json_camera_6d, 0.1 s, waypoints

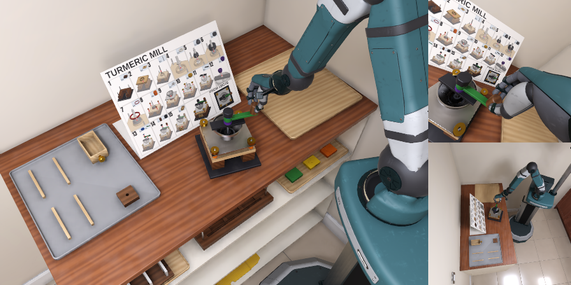R 122 -111 1159, -15 65 75, -30 -75 59, 17, tips 16 31 124, 24 63 125, 6 63 125. Base. Camera 1029, -1 -62 -78
{"arm": {"position": [0.122, -0.111, 1.159], "rotation": [-0.942, 0.138, -0.305, -0.300, -0.751, 0.588], "gripper": 0.017, "thumb": [0.016, 0.031, 0.124], "index": [0.024, 0.063, 0.125], "middle": [0.006, 0.063, 0.125]}, "base": [0.000, 0.000, 0.000]}

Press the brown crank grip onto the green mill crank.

{"arm": {"position": [0.121, -0.112, 1.158], "rotation": [-0.942, 0.139, -0.305, -0.302, -0.749, 0.590], "gripper": 0.002, "thumb": [0.017, 0.043, 0.121], "index": [0.023, 0.057, 0.123], "middle": [0.006, 0.058, 0.123]}, "base": [0.000, 0.000, 0.000]}
